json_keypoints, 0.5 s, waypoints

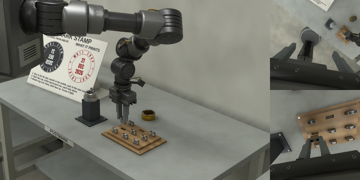R 348 -376 73, 0 0 -100, -39 -92 0, 24. L 313 -50 510, 0 0 -100, 0 -100 0, 110. Camera -1116 -1026 890, 85 35 -40, 38 -92 1
{"right": {"points": [347.8, -376.5, 192.7, 356.4, -356.0, 72.7, 339.0, -396.7, 72.7]}, "left": {"points": [312.8, -49.9, 629.6, 312.8, -114.8, 509.5, 312.6, 15.2, 509.6]}}

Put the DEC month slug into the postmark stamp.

{"right": {"points": [348.9, -371.8, 258.2, 356.7, -352.9, 138.2, 340.4, -391.0, 138.3]}, "left": {"points": [312.7, -50.0, 629.6, 312.7, -114.9, 509.6, 312.5, 15.1, 509.7]}}
